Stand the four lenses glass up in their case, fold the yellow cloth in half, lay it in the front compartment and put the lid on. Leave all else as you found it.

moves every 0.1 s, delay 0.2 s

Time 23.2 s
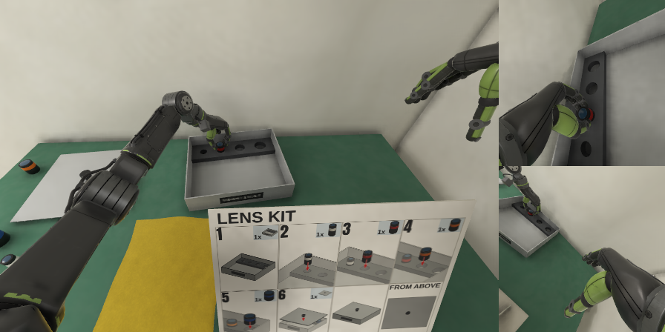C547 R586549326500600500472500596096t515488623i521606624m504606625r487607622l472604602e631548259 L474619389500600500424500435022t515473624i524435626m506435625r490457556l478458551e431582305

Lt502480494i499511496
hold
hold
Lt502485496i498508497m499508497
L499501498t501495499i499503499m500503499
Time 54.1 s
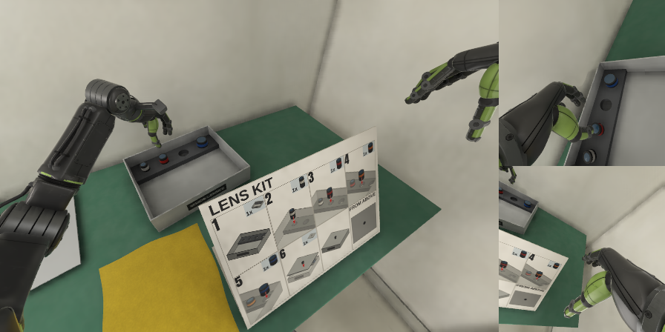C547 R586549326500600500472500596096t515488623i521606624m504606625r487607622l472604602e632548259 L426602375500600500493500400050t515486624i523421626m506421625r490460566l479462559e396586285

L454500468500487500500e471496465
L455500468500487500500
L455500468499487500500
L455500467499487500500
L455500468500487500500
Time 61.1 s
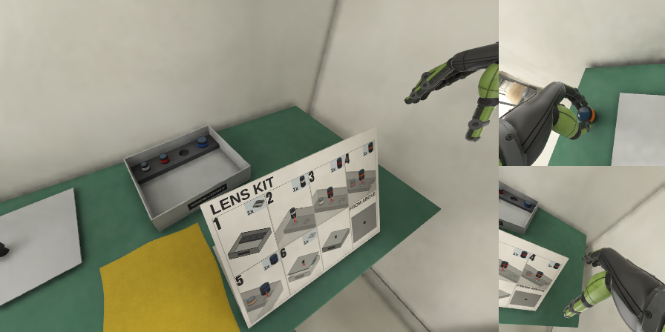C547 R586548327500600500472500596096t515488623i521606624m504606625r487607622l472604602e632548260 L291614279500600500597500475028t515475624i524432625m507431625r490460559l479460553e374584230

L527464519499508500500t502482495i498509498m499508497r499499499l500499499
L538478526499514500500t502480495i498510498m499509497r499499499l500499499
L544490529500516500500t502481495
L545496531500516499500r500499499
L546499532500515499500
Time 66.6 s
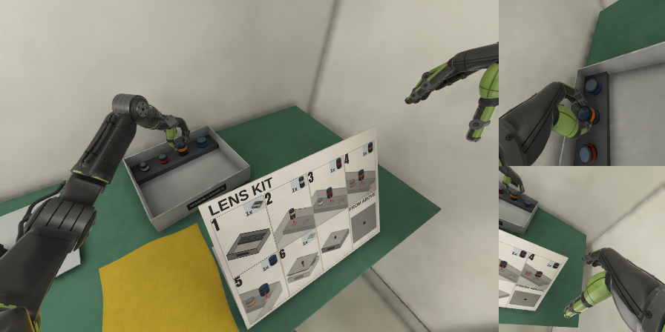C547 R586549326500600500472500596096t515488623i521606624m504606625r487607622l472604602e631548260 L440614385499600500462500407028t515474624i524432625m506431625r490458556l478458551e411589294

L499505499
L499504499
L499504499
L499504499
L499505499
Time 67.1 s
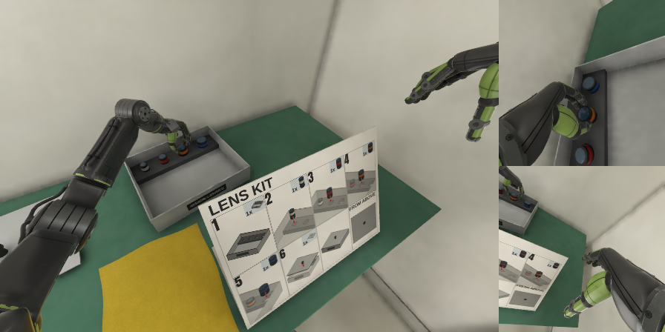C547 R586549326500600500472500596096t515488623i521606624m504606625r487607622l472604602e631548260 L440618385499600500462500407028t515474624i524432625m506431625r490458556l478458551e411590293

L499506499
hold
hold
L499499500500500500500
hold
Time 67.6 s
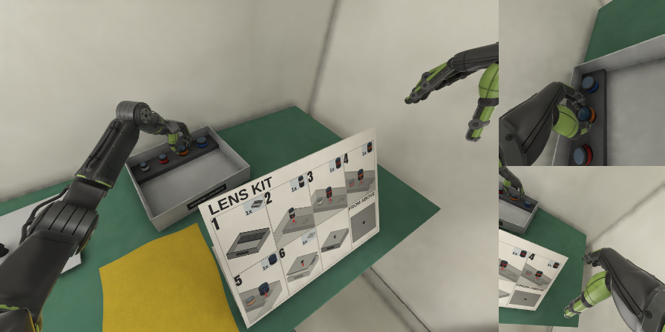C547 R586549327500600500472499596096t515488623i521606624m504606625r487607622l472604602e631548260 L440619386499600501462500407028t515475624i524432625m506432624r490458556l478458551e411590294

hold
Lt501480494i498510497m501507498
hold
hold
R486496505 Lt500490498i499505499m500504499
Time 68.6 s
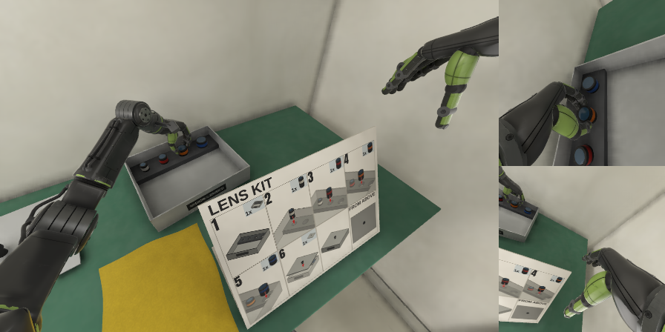C547 R571545334498600500474500596096t515488623i521606624m504606625r487607622l472604602e624546276 L440618385499600500462500407033t515477624i524430625m506429625r490458556l478458551e411590293

R456490520500501502500 L503462495500499499500t500504500i500496500r500502506l500501504
R456490520500501502500 L507459490500497499500r500501504l500501503
R456490521500501502500 L513464484500491499500r500500503l500499504
R456489521 L517473478499486498500r500500502l501501504
R456490521500501501500 L521479473499484497500r500500502l501501504
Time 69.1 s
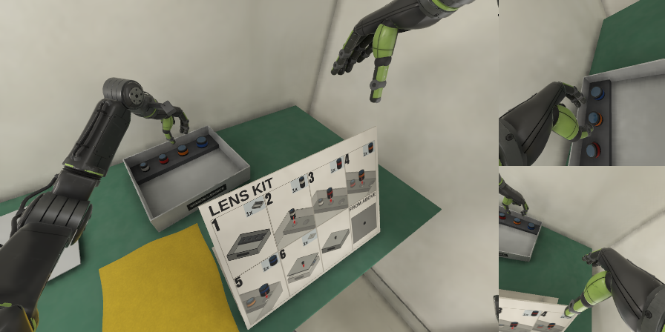C547 R549541345496600499475500597096t515488623i521606624m504606625r487607622l472604602e611541292 L442602382500600501466501406044t515483624i524424625m506424625r490460561l478460555e410585295

R456490521500501502500 L523481471499484497500r500500502
R456490521500501502500 L524482471499484497500r500500502
R456490521 L524482471499483497500r500500502
R457490521501501501500 L524482471499484497500
R457490520501501502500 L523482472499485497500
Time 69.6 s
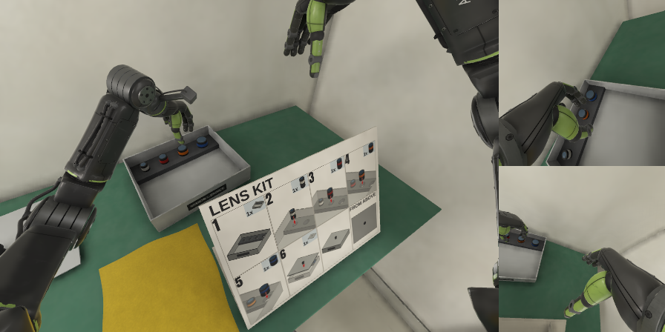C547 R522535359493600498477501597096t515488623i521606624m504606625r487607622l472604602e586531307 L456590366506600501500501400044t515483624i524424625m506424625r490460565l479461559e412588295

R457491520500501502500 L520484476499487497500e510493509
R459491520500501502500 L516488481499490498500e504489508
R465492517 L508493489499494499500e502491505
R473493512501501501500 L503497496
R486495507
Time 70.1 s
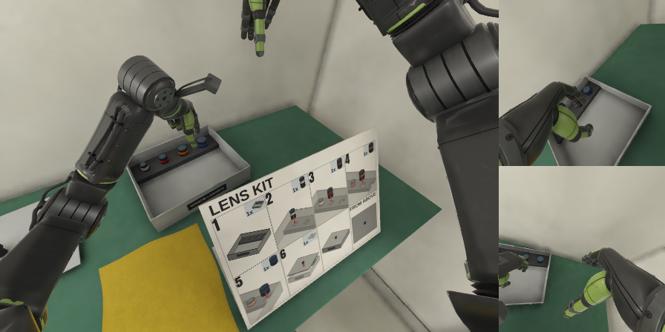C547 R500531370491600497479501598096t515488623i521606624m504606625r487607622l472604602e562524310 L465583355511599503521500402044t515483624i524424625m506424625r490460566l479461559e416585298

R497498501
R502499499
hold
hold
hold
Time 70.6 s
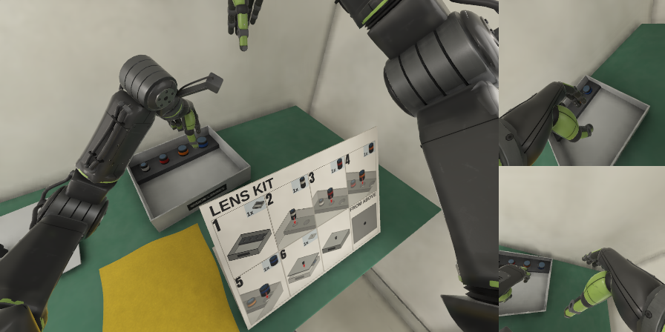C547 R496530372490600498479500598096t515488623i521606624m504606625r487607622l472604602e557522310 L465583355511599502521500402044t515483624i524424625m506424625r490460566l479461559e417585298

L501499499
L502499499
hold
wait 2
B497500501
B490502505
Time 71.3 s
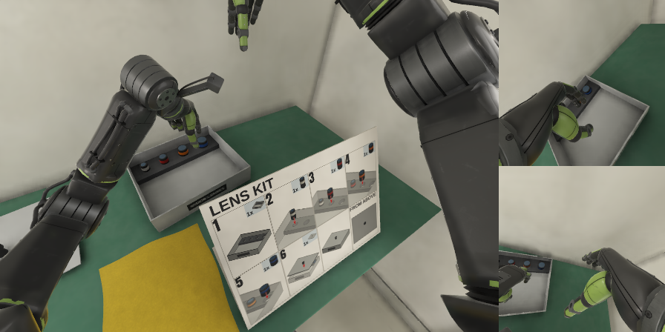C547 R496530372490599498479500598096t515488623i521606624m504606625r487607622l472604602e557523310 L465583355511599502521500402044t515483624i524424625m506424625r490460566l479461559e417585299

B479503512
R500497494 B467504518
B457506522
B449507526
B442507530
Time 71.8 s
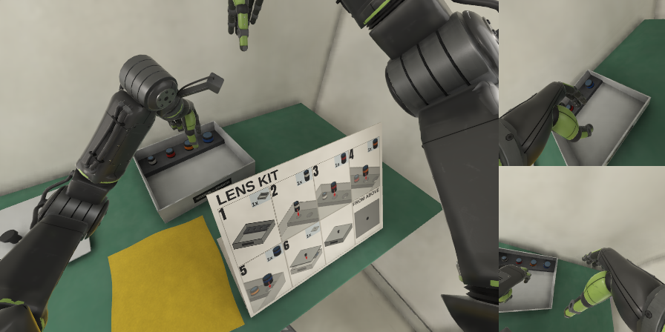C548 R496530371490599498479500598096t515488623i521606624m504606625r487607622l472604602e558522308 L465583354511599502521499402044t515483624i524424625m506424625r490460566l479461559e417585296

B438508533
B436508534
B435508534
B437507533
B441507531
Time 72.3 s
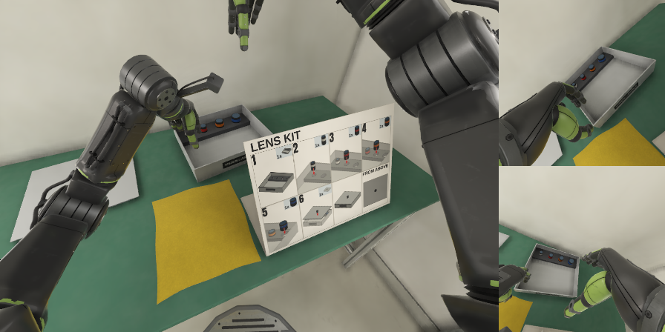C547 R496530372490600498479500598096t515488623i521606624m504606625r487607622l472604602e558523310 L465583355511599502521500402044t515483624i524424625m506424625r490460566l479461559e417585298

B447507528
B454506524
B463505520
B474504514
B486502508
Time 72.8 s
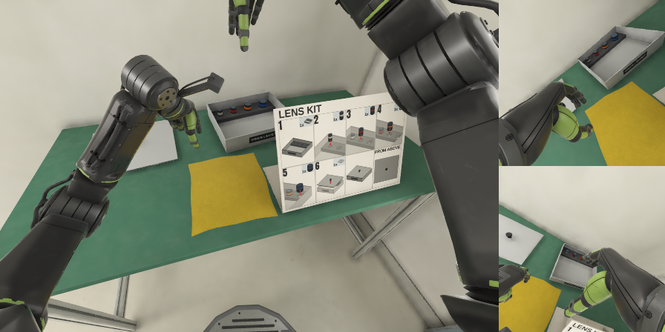C547 R496530373490600498479500598096t515488623i521606624m504606625r487607622l472604602e557523310 L466583356511599502521500402044t515483624i524424625m506424625r490460566l479461559e417585297

hold
hold
hold
hold
hold
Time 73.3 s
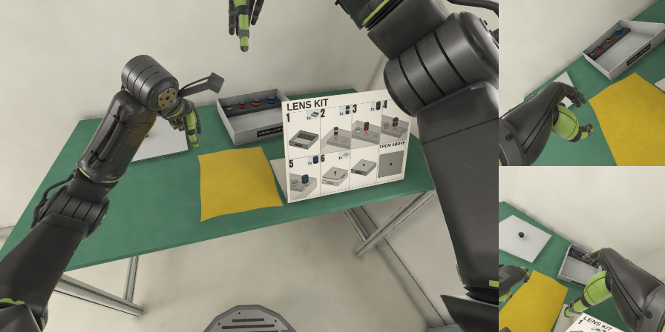C547 R496530373490599498479500598096t515488623i521606624m504606625r487607622l472604602e557523310 L465583356511599502521500402044t515483624i524424625m506424625r490460566l479461559e417585298

hold
hold
hold
hold
hold
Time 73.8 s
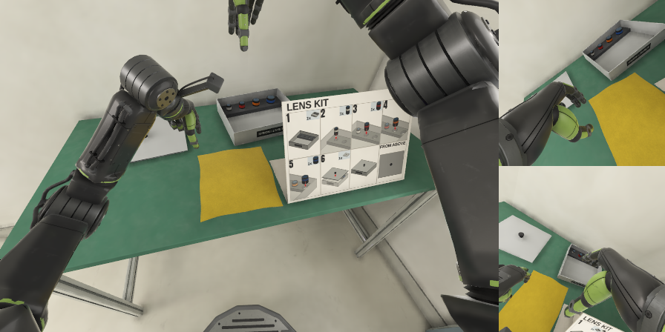C547 R496530372490599498479500598096t515488623i521606624m504606625r487607622l472604602e558523310 L465583355511599502521500402044t515483624i524424625m506424625r490460566l479461559e417585299

R501515498 L500513498e490502494
R501532497 L500528497e485508488
R501544498 L500537497e488516485
R501549499 L501538497
R501552499 L500533497500500501500
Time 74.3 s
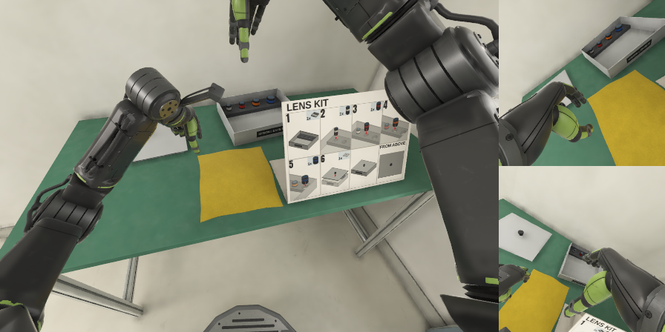C547 R496537372490599498479500598096t515488623i521606624m504606625r487607622l472604602e561528312 L465590355511599502521500402044t515483624i524424625m506424625r490460566l479461559e413587296

R501552498 L500524497
R500551497 L501512497
R500551498 L501503498
R501550499
R501546499e506529499
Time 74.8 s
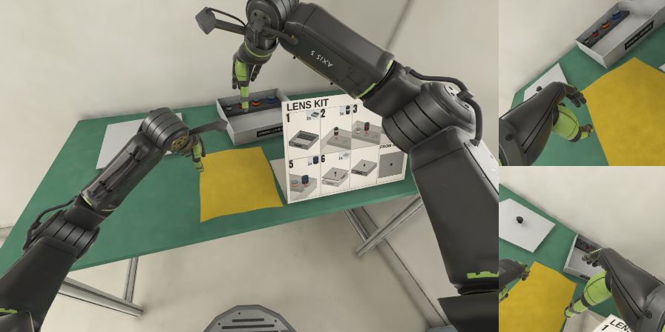C547 R496569371490600498479500598096t515488623i521606624m504606625r487607622l472604602e571548314 L465605354510599502521500402044t515483624i524424625m506424625r490460566l479461559e411594290

R500538498
R500528498
R501514498
hold
hold
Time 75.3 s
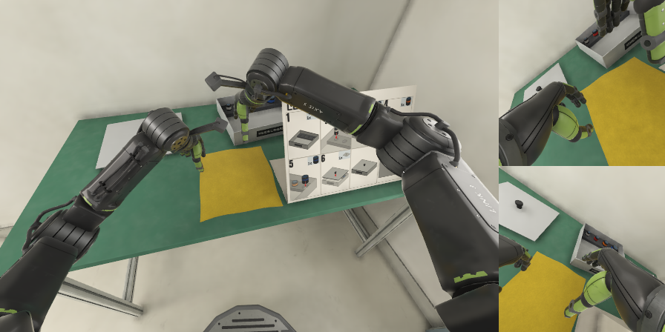C547 R496589371490600498479500598096t515488623i521606624m504606625r487607622l472604602e573557314 L465605354510599502521500402044t515483624i524424625m506424625r490460566l479461559e411594290

hold
Li499498501m500501500
Lt500507502i498491502m499509497
Lt500517501i495483501m499525480
Lt500522500i493476498m500531459
Lt500522497m501520460
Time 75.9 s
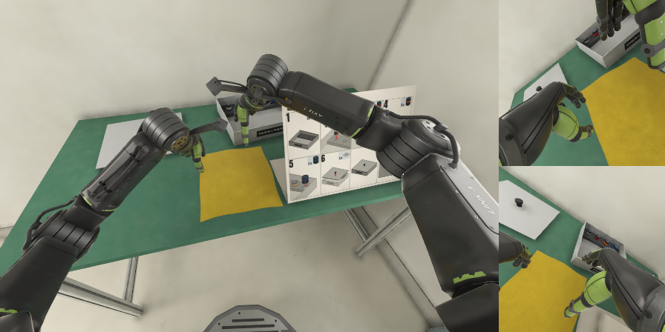C547 R496590371490599498479500598096t515488623i521606624m504606625r487607622l472604602e573558313 L465605354510599502521500402049t515487625i523418627m506429623r490460566l479461559e411594290

R500499499 Li496488497m501508474
Lm501501488
Lm500501494
Lm500500496
hold
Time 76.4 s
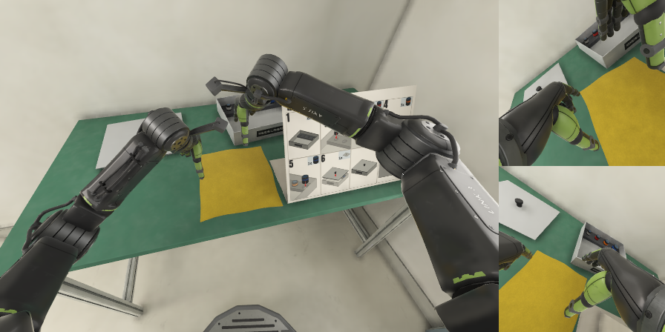C547 R496590371490599498479500598096t515488623i521606624m504606625r487607622l472604602e573558314 L465605354510599502521500402071t515511623i515395624m506456577r490460566l479461559e411594290

Rm500499500
Ri498500500m500485500r500492501l500499501
Ri496500500m500453485r500462496l502480507
Ri495500500m501445465r502437471l505448498
Rm502458453r502446450l507437471
Ri498500500m502482464r502473451l505458452
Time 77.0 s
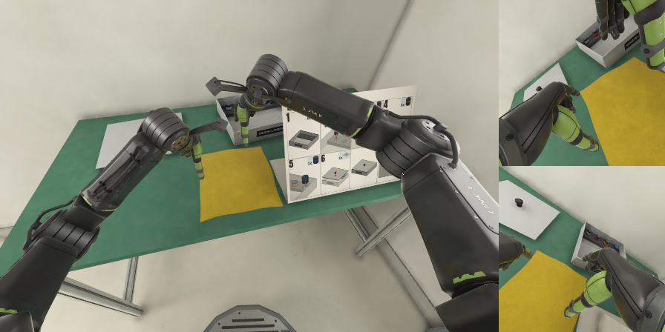C547 R496590371490599498479500598086t515488623i518605624m504573619r487582621l473592607e573558314 L465605354510599502521500402072t515512623i515394624m506456575r490460566l479461559e411594290

Rr501495472
Rm501498494l500500482
hold
Rm500500499r500500499l501500498
hold
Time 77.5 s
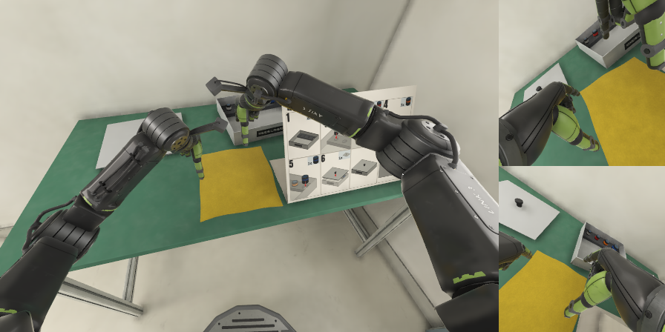C547 R496590371490599498479500598072t515488623i516605624m506543575r490540567l478538561e573558314 L465605354510599502521500402072t515512623i515394624m506456575r490460566l479461559e411594290

L501504499
L502515499
L502524498501500500500
L502528498
L502529498
L501526499
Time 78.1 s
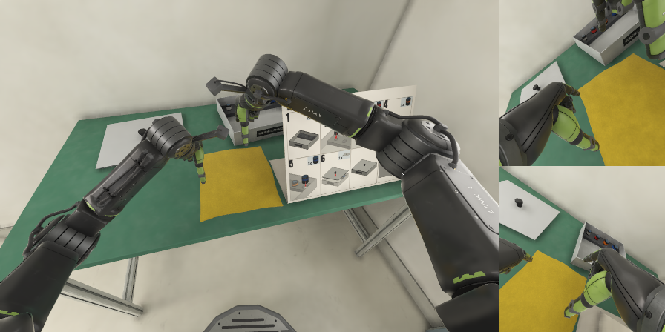C547 R496590371490599498479500598072t515488623i516605624m506544574r490540567l479539560e573558313 L466613354510599502521500402072t515512623i515394624m506456575r490460566l479461559e410599286

L501522499
L501517499
L500512499e498501496
hold
hold
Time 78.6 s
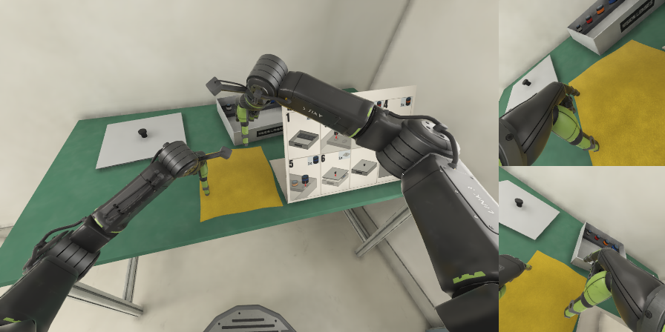C547 R496590371490599498479500598072t515488623i516605624m506544574r490540567l479539560e573558314 L466625354510599503521500402072t515512623i515394624m506456575r490460566l479461559e410603282

hold
hold
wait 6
L501500499
L501501499
L501502499
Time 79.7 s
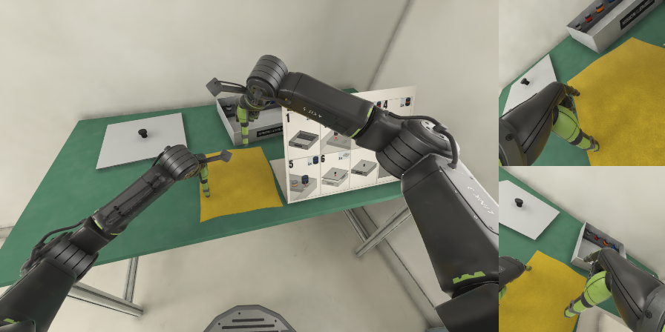C547 R496590371490599498479500598072t515488623i516605624m506544574r490540567l479539560e573558314 L466627354510599503521500402072t515512623i515394624m506456575r490460566l479461559e409603281

L501502499
L500503499
L500503499
hold
hold
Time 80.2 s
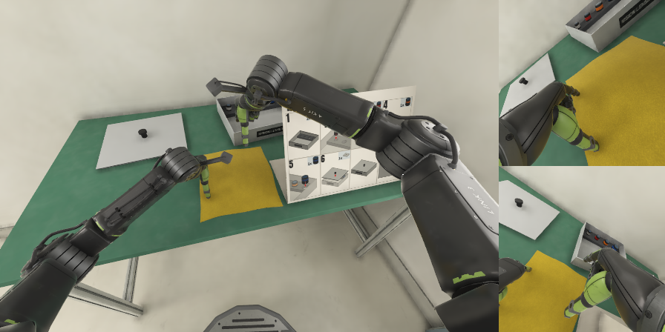C547 R496590371490599498479500598072t515488623i516605624m506544574r490540567l479539560e573558314 L466628354510599503521501402072t515512623i515394624m506456575r490460566l479461559e410603281

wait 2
L497500498
L493500498t501500500
L487500497
L483500495
L482500495t498500499i499501500
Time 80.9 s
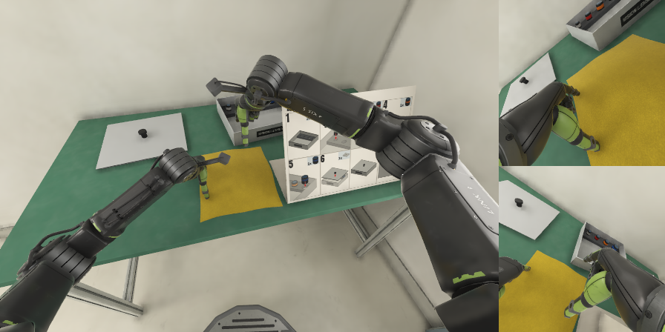C547 R496590371490599498479500598072t515488623i516605624m506544574r490540567l479539560e573558314 L463628353510599503521500402072t517512623i516394624m506456575r490460566l479461559e407603279

R501500498 L481500495t498499500
R502509492 L482499495t497497500
R504519486 L484499495t499498501
R505524482500501501500 L487499496t500500501
R506525481 L490498497t500502500
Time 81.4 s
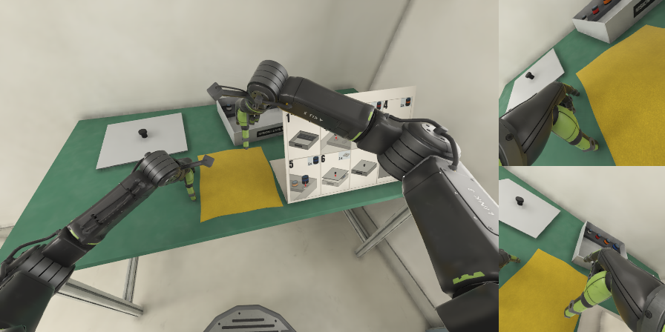C547 R496593369490599498478500598072t515488623i516606624m506544574r490540567l479539560e574559313 L455629351510599503521500402070t515511622i515395624m506456575r490460566l479461559e401602275

R505522484 L495497498t500501500
R503517488 L499496499
R502509493 L501494500
L501492499
hold
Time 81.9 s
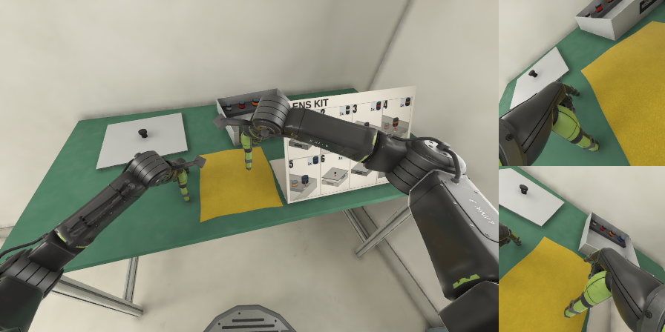C547 R498605361489599498479500598072t515488623i516606624m506544574r490540567l479539560e580567311 L451628351510599503521500402072t515512623i515395624m506456575r490460566l479461559e398601273

L500497499
hold
hold
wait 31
L511498502
L522499505
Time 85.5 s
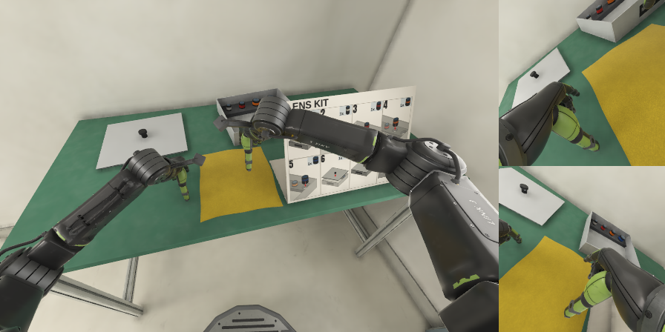C547 R498605361489599498479500598072t515488623i516606624m506544574r490540567l479539560e580567311 L451626350510599503521500402072t515512623i515395624m506456575r490460566l479461559e398600273

R501499499 L529499506
L530499506499499500500
L525499505
L517501503
L509502501e505499505
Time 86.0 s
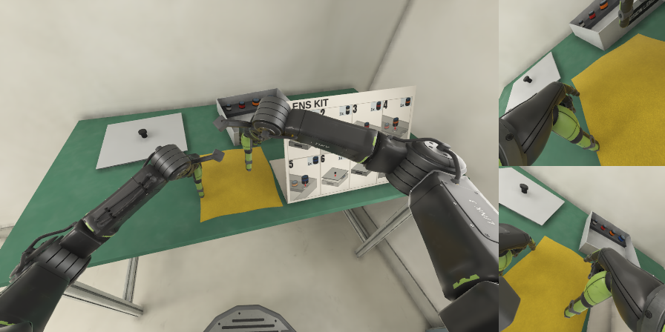C547 R498605361489599498479500598072t515488623i516606624m506544574r490540567l479539560e580567310 L464626354510599502522499402072t515512623i515395624m506456575r490460566l479461559e409603281

L504504499
L501503499
hold
hold
hold
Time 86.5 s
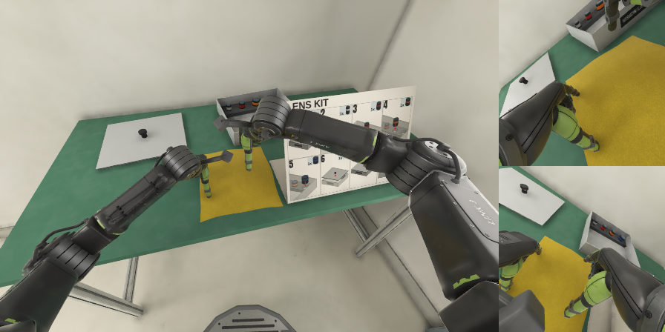C547 R498605361489599498479500598072t515488623i516606624m506544574r490540567l479539560e580567310 L467628354510599502522500402072t515512623i515395624m506456575r490460566l479461559e410603282

hold
hold
L501501499
L501503499
L501504499i501499500
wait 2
Li502499500
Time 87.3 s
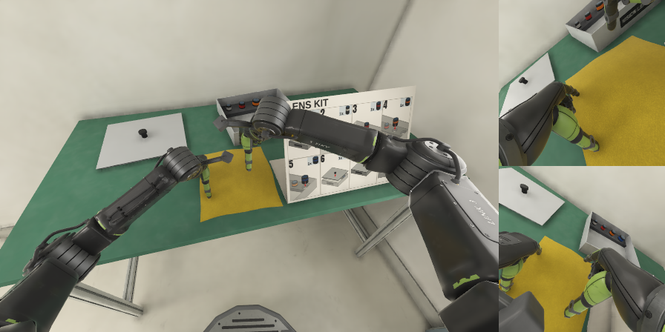C547 R498605361489599498479500598072t515488623i516606624m506544574r490540567l479539560e580567311 L467628355511599503522500402072t515512623i514395623m506456575r490460566l479461559e410603282

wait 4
Lt501500500
hold
hold
Li502499499
Lt501499500
hold
Li502501501
Lt501497500i501503501
Lt501496501i501505502
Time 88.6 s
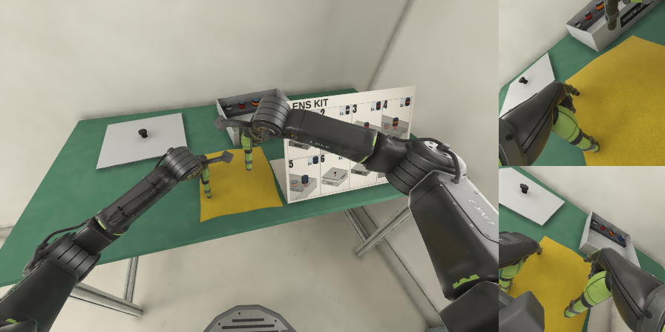C547 R498605361489599498479500598072t515488623i516606624m506544574r490540567l479539560e580567311 L467629355511599502522500402073t515513622i516394623m506456575r490460566l479461559e410603282

Lt501496501i501507502
Lt501496501i501508503
Li501510503
Li502511503
Li501511503
Li501512503
